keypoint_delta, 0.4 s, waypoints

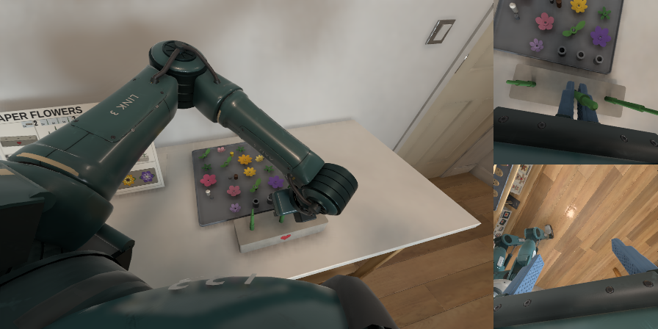R 575 208 -139, 0 100 0, 90 0 -44, 110. L 96 407 279, -13 87 47, 97 0 26, 7. Base. Head 26 44. Camera 1356, 0 70 72, 100 0 0

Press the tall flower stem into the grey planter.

R500500500 L500505500492500500506500503 B500500500 E500500
